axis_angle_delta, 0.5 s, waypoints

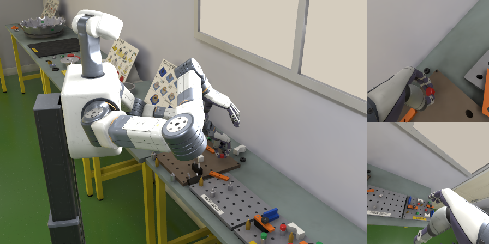R 461 -149 454, 0 0 -100, 100 0 0, 96, tips 15 -12 123, 21 106 124, 4 106 125, -13 107 122, -28 104 102. L 602 315 39, 1 0 -100, -99 -11 -1, 15, tips 15 -31 124, 23 -61 125, 6 -61 125, -10 -41 58, -21 -40 52. Base. Camera 133 -1459 1126, 14 88 -44, 99 -16 -1

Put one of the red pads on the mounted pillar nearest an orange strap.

right position: 0.0 -0.1 0.0
left position: -0.9 -10.6 2.8; rotation: 0.42 0.90 0.13 0.1; gripper: 0.1; thumb: 0.1 -1.1 -0.3; index: -0.1 0.6 -0.2; middle: 0.0 0.5 -0.2; ring: -0.1 -0.3 -0.2; little: 0.0 -0.1 -0.1
base: 0.0 0.0 0.0
